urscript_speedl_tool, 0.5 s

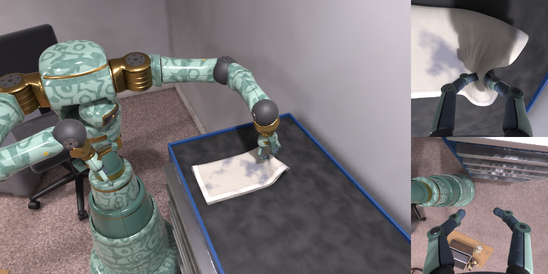R -260 594 527, 23 97 13, 50 0 -87, 36, tips 0 -24 97, 0 23 97. L 174 636 636, 18 98 6, 93 -19 32, 3, tips 0 9 94, 0 -5 93. Camera 1646, -1 66 75, 100 2 0

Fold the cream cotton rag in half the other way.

speedl(in_tool([0.000, 0.000, 0.000, 0.00, 0.00, 0.00]), a=5) # right
rq_move(143) # right
set_thumb([0.000, 0.000, 0.000]) # right
set_index([0.000, 0.000, 0.000]) # right
speedl(in_tool([-0.002, -0.088, -0.090, -0.65, 0.00, 0.00]), a=5) # left
rq_move(255) # left
set_thumb([0.000, 0.000, 0.000]) # left
set_index([0.000, 0.000, 0.000]) # left
